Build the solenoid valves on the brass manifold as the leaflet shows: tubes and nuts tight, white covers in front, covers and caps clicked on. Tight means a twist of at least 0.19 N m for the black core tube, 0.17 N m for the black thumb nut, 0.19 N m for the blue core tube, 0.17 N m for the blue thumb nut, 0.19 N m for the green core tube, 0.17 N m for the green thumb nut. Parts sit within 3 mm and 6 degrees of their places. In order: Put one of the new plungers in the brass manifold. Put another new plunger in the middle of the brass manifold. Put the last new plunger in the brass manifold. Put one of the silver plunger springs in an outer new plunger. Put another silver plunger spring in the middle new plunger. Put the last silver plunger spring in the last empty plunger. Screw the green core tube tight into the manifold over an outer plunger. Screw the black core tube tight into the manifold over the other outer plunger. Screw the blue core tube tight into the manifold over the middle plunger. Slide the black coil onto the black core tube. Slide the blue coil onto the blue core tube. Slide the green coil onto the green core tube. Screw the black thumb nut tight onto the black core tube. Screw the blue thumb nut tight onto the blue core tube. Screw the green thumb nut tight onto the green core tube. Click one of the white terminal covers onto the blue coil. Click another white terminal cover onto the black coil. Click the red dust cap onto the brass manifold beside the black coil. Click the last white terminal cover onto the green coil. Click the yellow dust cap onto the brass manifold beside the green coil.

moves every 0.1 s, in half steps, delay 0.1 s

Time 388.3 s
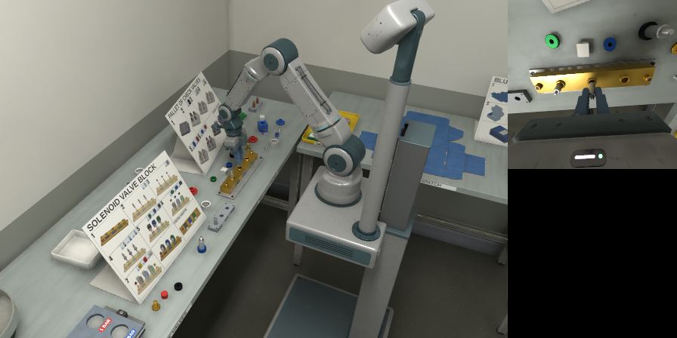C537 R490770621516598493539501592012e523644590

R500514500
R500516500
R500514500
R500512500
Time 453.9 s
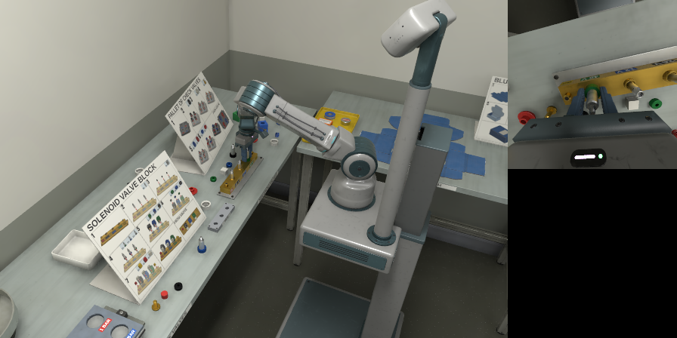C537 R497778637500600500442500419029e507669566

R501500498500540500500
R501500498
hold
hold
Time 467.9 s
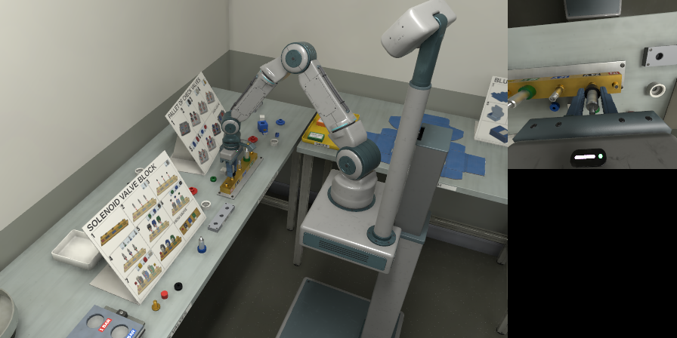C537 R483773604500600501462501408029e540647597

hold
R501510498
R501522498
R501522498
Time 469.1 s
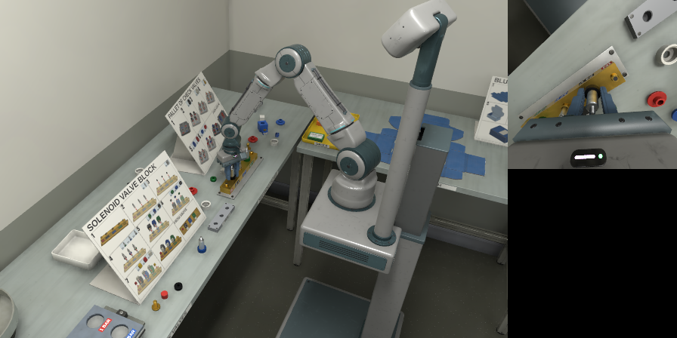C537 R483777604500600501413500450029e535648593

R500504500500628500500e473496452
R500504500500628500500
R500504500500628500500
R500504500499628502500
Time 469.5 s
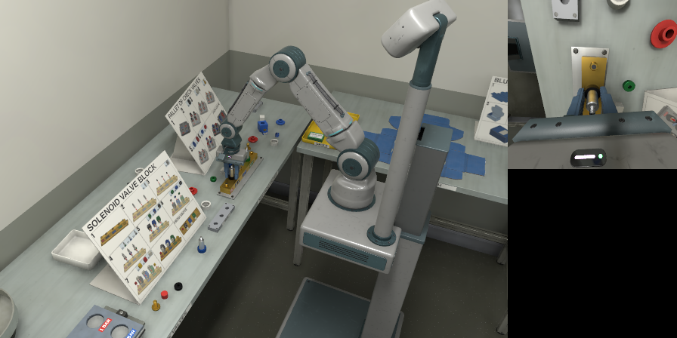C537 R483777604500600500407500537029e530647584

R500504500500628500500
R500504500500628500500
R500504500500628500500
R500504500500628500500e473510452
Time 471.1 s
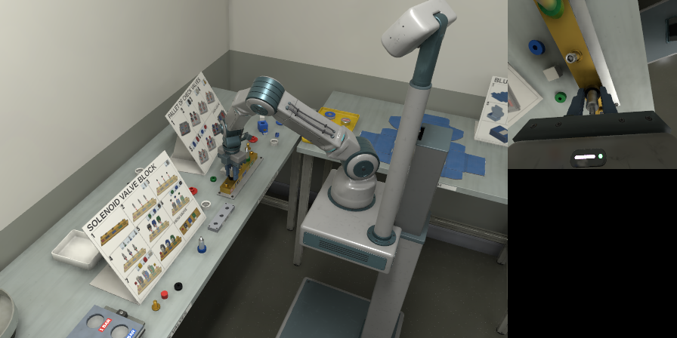C537 R483778604500600501569501427029e512657549

R498504499499628502500e479536458
R498504499500628500500
R498504499500624500500
R498504499500598500500
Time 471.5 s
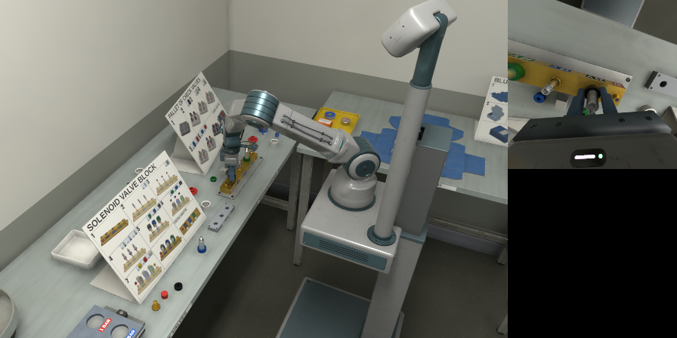C537 R483778604500600500486500401029e508664541

R498504499500568500514
R498504499500536500511
hold
hold
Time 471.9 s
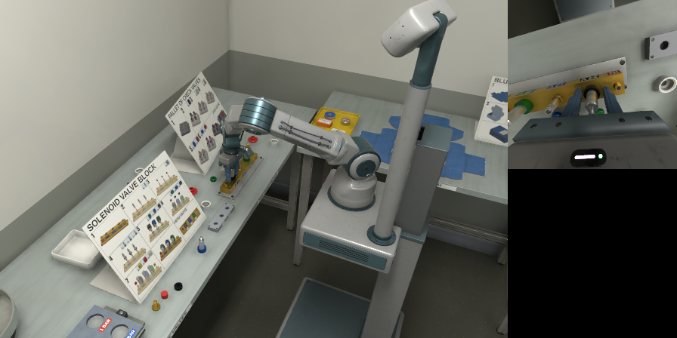C537 R482778604500600500447500415040e506667537

hold
hold
R500500500500452500500e505490508
R500498500500402500500e511476521
R501496503500376500500e514468531
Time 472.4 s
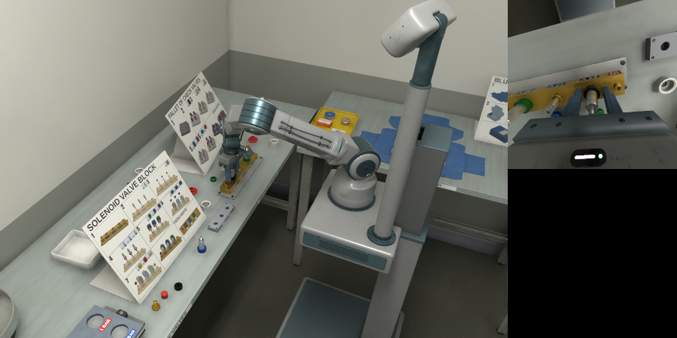C537 R483778604500600501457501410040e507667537

R499496502500374500500e516466533
R500498500500374500500e517468536
R500500500500374500500e518470538
R500498500500374500500
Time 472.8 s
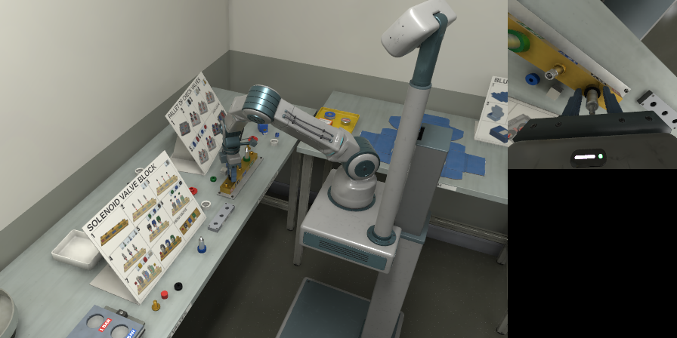C537 R483778604500600501543501410040e510660544

R500498500500374500500
R500500500500374500500
R500500500500374500500
R500500500500374500500
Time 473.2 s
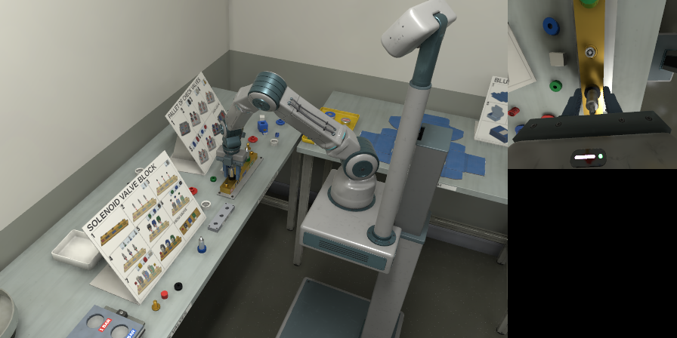C537 R483778604499600500597501477040e514654553

R500500500500374500500e520482539
R500500500501374498500
R500500500501374498500
R500500500500374500500
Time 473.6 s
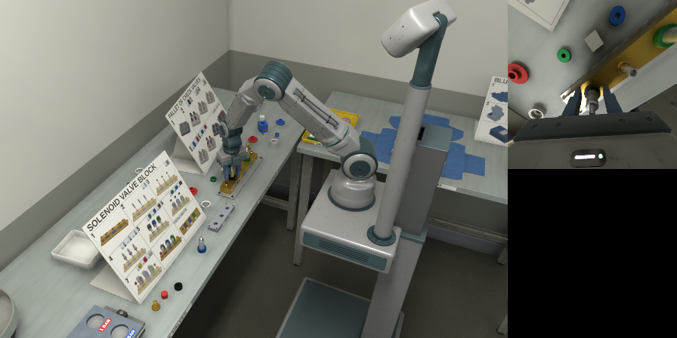C537 R483778604499600500579500562040e518650561

R502500501500374500500
R500498500500374500500
R501500498500376500500
R500500500500376500500
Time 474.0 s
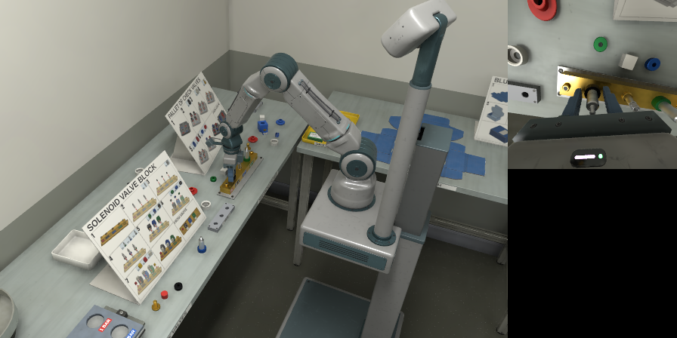C537 R483778604500600500501500600040e523648571

R502500501500374500500
R500500500500374500500e519498537
R500500500501376498500
R500500500501376498500
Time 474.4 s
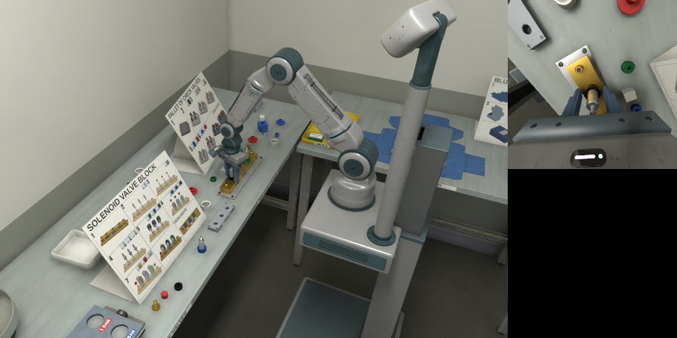C537 R483778604500600500423500563040e528647580

R502500501500374500500
R501500503500374500500
R500500500500374500500
R498500499500376500500
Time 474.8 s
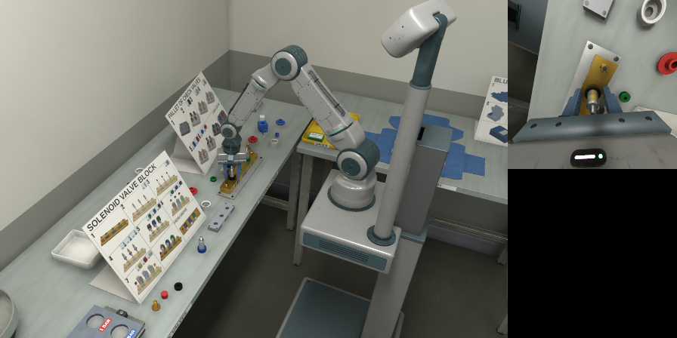C537 R483778604501600501402501479040e532647588

R500500500500380500500
R501500503500404500500e516508531
R500500500500434500477e510506519
R500500500500466500500e505502510
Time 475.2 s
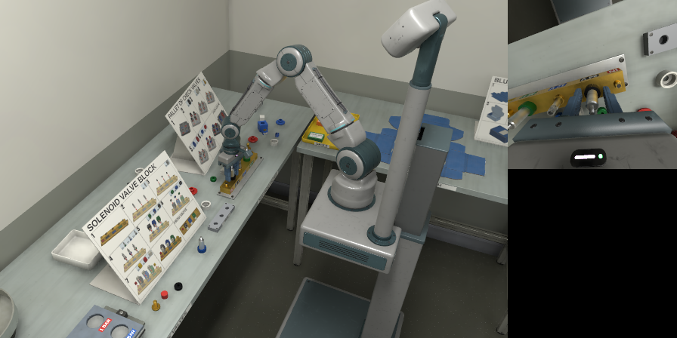C537 R483778605500600501448501414040e536649597

Re502500505
hold
hold
hold
R500500500500550500500
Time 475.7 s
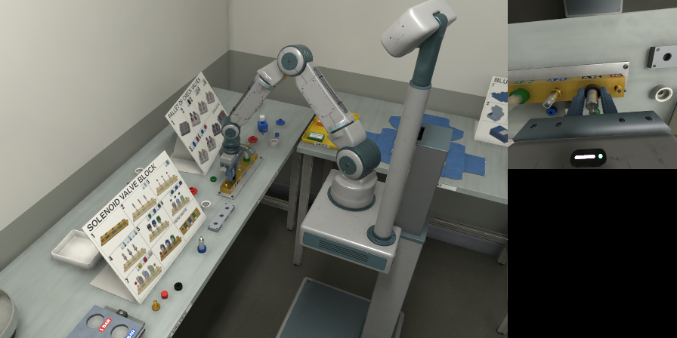C537 R482778604500600501462501408029e537650598

R501500498498600499500
R500500500500624500500
R498500499500626500500
R498500499500626500500e475492451
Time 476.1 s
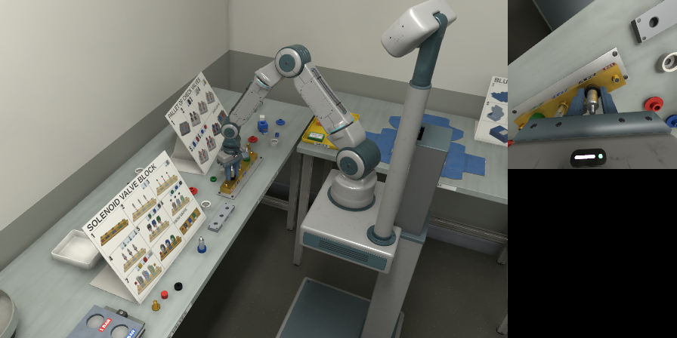C537 R483778604500600500419500442029e534648593

R498500499500626500500
R500500500500626500500
R500500500500626500500
R500500500500624500500
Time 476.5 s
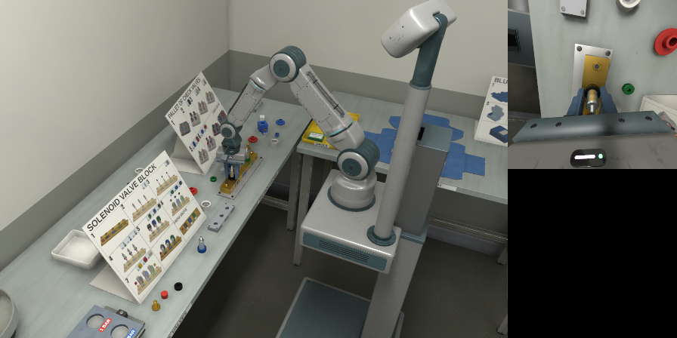C537 R483778605500600500404500527029e529647584

R500500500500624500500
R500500500500626500500
R500500500500626500500e475506451
R500500500500626500500
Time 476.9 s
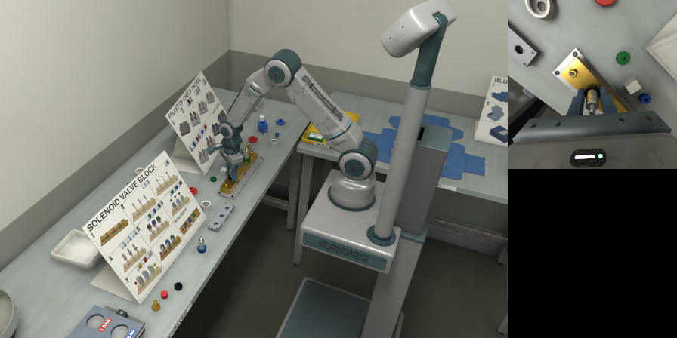C537 R483778604500600500461500592029e525647576

R500500500500626500500
R500500500500626500500
R500502500500624500500
R500500500500624500500
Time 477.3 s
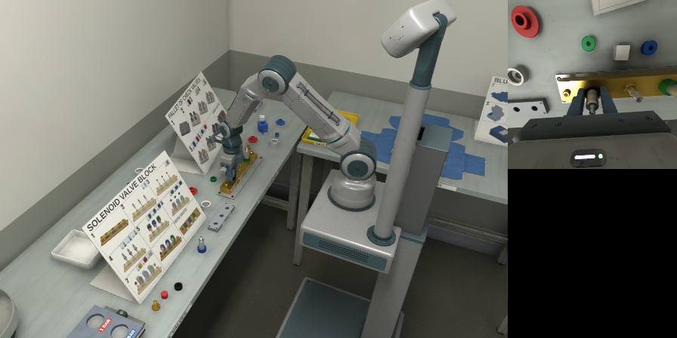C537 R483778604500600500548500588029e520649566

R500500500500626500500
R500500500500626500500e475520451
R500500500500626500500e475524451
R500500500500626500500e477526453
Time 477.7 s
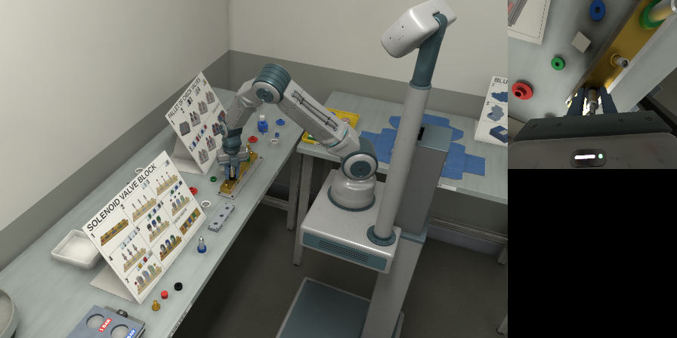C537 R483778604500600500598501518029e516652557

R500500500500626500500e480526456
R500502500500626500500e480528456
R500502500500626500500
R500502500500626500500
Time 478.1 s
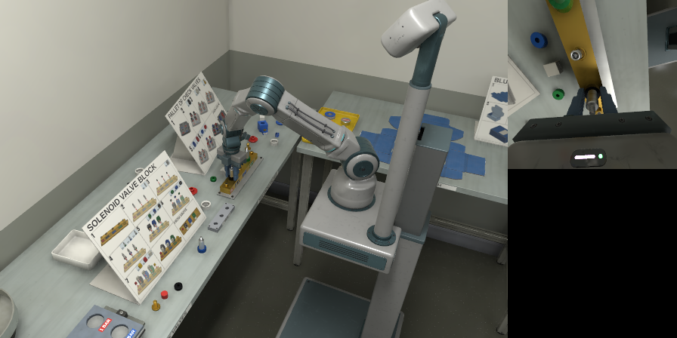C537 R483778604500600500576500435029e511658548

R500500500500626500500
R500500500500626500500
R500500500500620500500e484534462
R500500500500596500500
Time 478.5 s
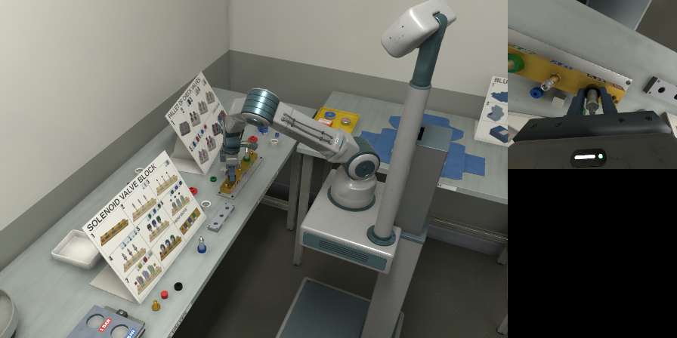C537 R483778604500600500496500400029e508664541

R500500500500566500515
R500500500500534500511
hold
R502500501500502500500
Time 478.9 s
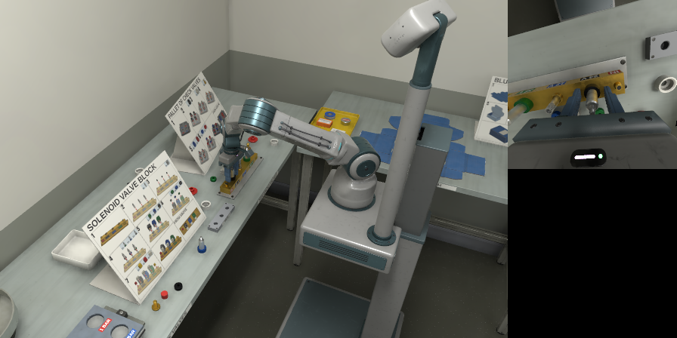C537 R482778604500600500448500415042e506668537

R502500501
hold
hold
R500500500501450498500
R501500498501400498500
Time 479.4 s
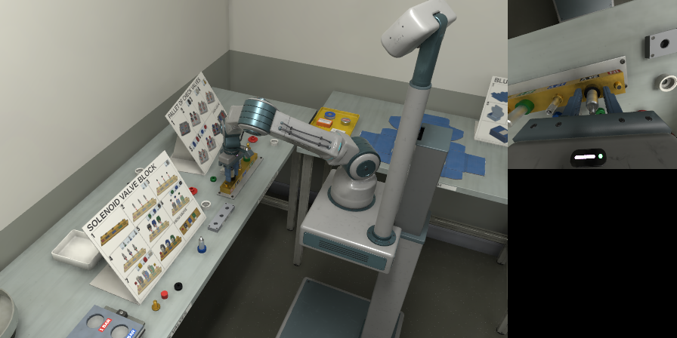C537 R483778604500600501449500414040e506668537

R500500500500376500500e515470529
R500500500500374500500e514470531
R502500501500374500500e515470535
R502498501500374500500e517468540
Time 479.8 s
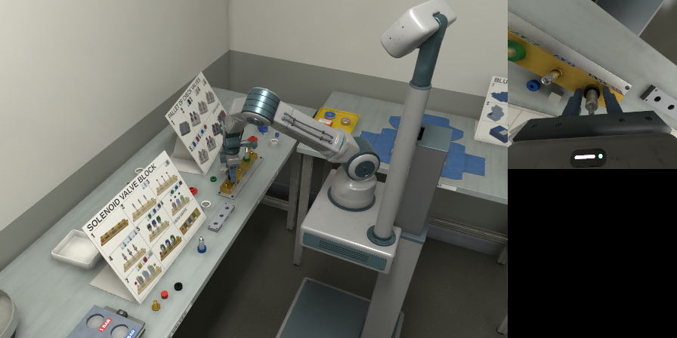C537 R483778604500600501533501405040e509663542

R501500503500374500500e519470541
R500498500500374500500e521472542
R500500500500374500500e520474544
R499498502500374500500
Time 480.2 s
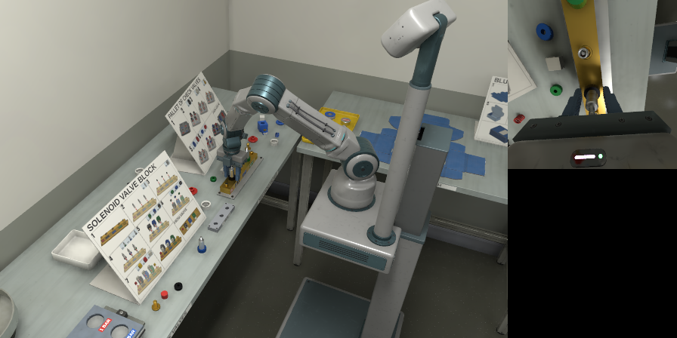C537 R483778604499600501594501466040e513656550

R499500502500374500500
R500500500501374498500
R501500498501374498500
R501500498500374500500
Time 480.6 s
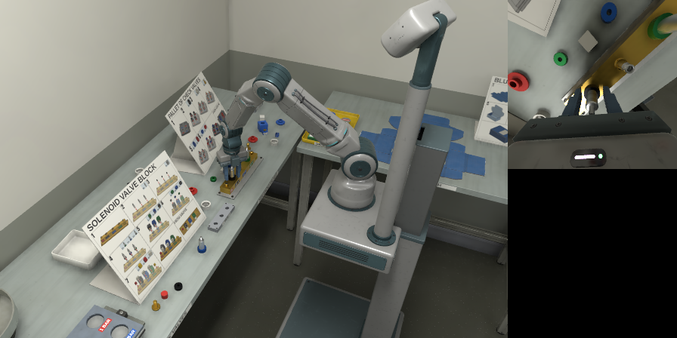C537 R483778604500600500585500553040e517652560

R500500500500376500500
R500498500500376500500e520490539
R498496499500374500500
R500498500501374498500
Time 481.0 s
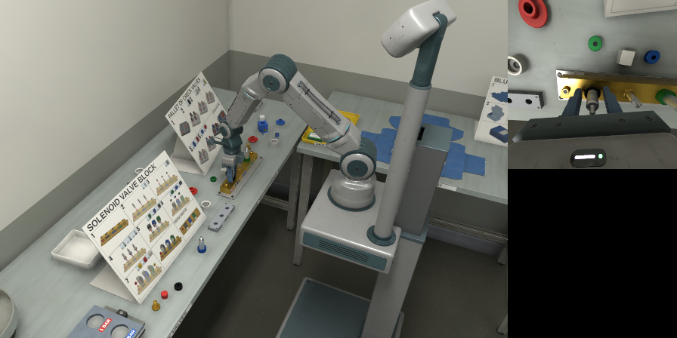C537 R483778604499600500513500599040e522649568

R501500503501374498500
R499500502500374500500
R500500500500374500500
R500500500500376500500
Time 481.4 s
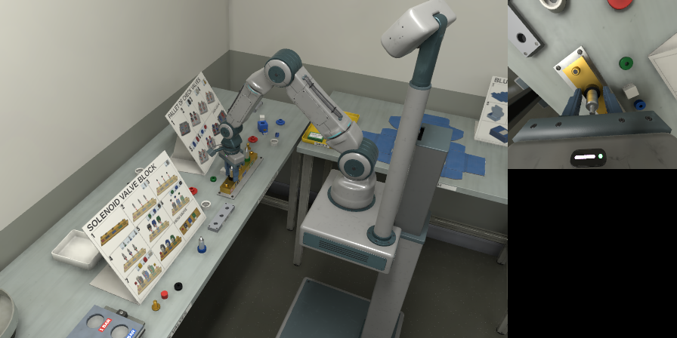C537 R483778605500600500430500571040e526647577

R501500498500376500500e518500538
R502500501500376500500e518502538
R502500501500374500500
R500500500500374500500
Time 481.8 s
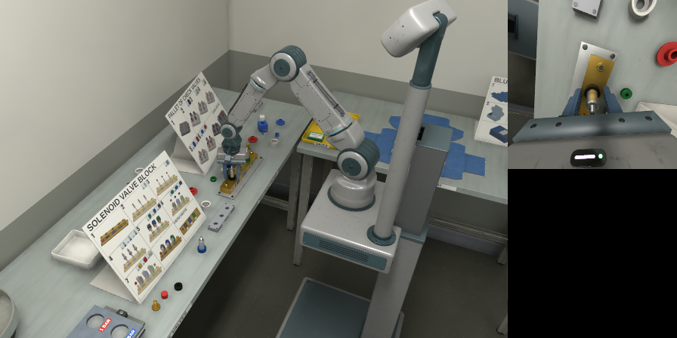C537 R483778604500600501400500491040e530647586

R500500500500374500500
R501500498500380500500
R503500499500404500500
R500500500500434500477
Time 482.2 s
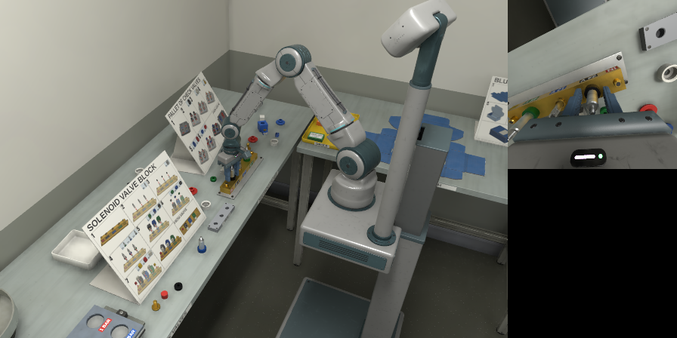C537 R483778604500600501443500418040e535649595

R500500500500466500500
hold
hold
hold
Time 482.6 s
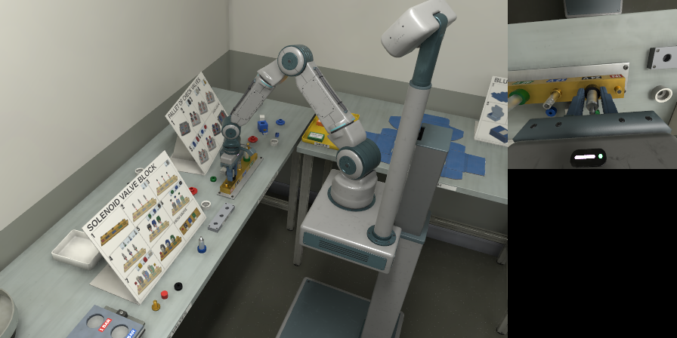C537 R483778604500600501462501407029e537650598

hold
R500502500500550500500
R500502500500600500500
R500502500500626500500
R500502500500626500500
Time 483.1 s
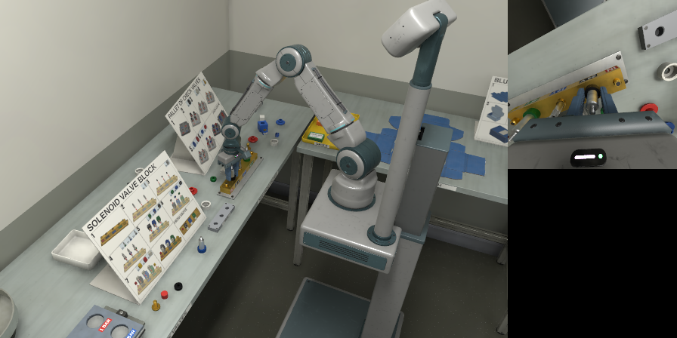C537 R483778604500600501426500433029e535649595

R500502500500626500500
R500502500500626500500
R502502501500626500500
R502502501500626500500
